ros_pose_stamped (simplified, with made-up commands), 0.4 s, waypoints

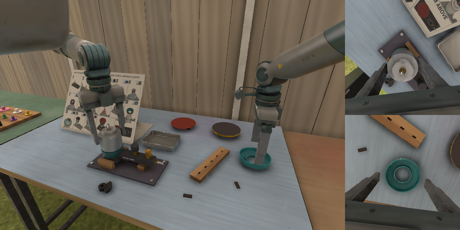R 482 -439 58, 0 0 -100, 100 9 0, 121. L 306 33 110, 0 -1 -100, 87 -49 0, 80. Base. Camera -105 -379 431, 83 36 -42, 39 -92 -2
right_pose: {position: {x: 0.4817, y: -0.4387, z: 0.0584}, orientation: {x: 0.674, y: 0.739, z: 0.000, w: 0.003}}
right_gripper: {position: 0.1205}
left_pose: {position: {x: 0.3060, y: 0.0331, z: 0.1095}, orientation: {x: 0.864, y: 0.504, z: -0.003, w: 0.002}}
left_gripper: {position: 0.0805}
base: {forward: 0.0000, left: 0.0000, turn_left: 0.000}

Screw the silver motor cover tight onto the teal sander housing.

right_pose: {position: {x: 0.4817, y: -0.4388, z: 0.0584}, orientation: {x: 0.674, y: 0.739, z: 0.000, w: 0.003}}
left_pose: {position: {x: 0.3060, y: 0.0333, z: 0.1096}, orientation: {x: 0.864, y: 0.504, z: -0.003, w: 0.003}}
left_gripper: {position: 0.0695}
